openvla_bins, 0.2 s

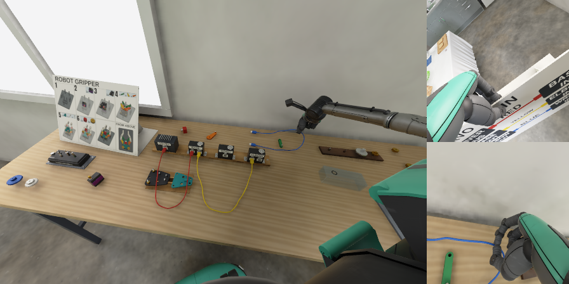R 418 -50 739, -3 71 70, 58 -56 59, 0, tips 19 40 107, 22 52 108, 7 45 63, -10 43 56, -22 42 51. L -608 273 -90, 12 72 68, 99 -3 -15, 0, tips 15 -38 125, 20 -50 126, 4 -51 124, -13 -49 121, -27 -53 109. Base. Camera 532, 3 -72 -69

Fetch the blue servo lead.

121 119 120 130 128 128 0 128 128 128 128 128 128 128 128 128 128 128 128 128 128 128 128 128 128 128 128 128 0 128 128 128 128 128 128 128 128 128 128 128 128 128 128 128 128 128 128
